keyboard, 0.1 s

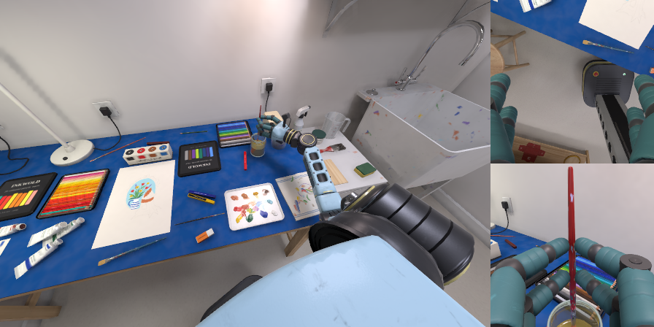R 67 424 610, -76 0 65, 65 0 76, 3, tips 19 -10 131, 19 10 131, -19 10 131, -19 -10 131. L -503 209 78, 0 100 0, 83 0 56, 112, tips 19 66 131, 19 -66 131, -19 -66 131, -19 66 131. Base. Head -34 49. Camera 613, 0 75 66, 100 0 0

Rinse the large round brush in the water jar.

R> f8 x3
